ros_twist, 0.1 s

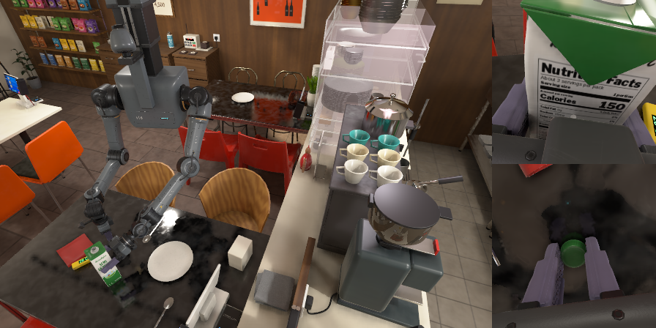R 456 -225 16, 0 0 -100, -75 -66 0, 26. L 676 -112 129, 75 -61 -26, -63 -78 0, 72. Base. Camera 1261 613 1212, -77 -10 -63, -10 99 -3

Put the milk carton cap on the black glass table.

right_twist: {linear: {x: 0.000, y: 0.000, z: -0.014}, angular: {x: 0.00, y: 0.00, z: 0.00}}
right_gripper: {position: 0.016}
left_twist: {linear: {x: 0.000, y: 0.000, z: 0.000}, angular: {x: 0.00, y: 0.00, z: 0.00}}
left_gripper: {position: 0.067}
cmd_vel: {linear: {x: 0.000, y: 0.000}, angular: {z: 0.00}}
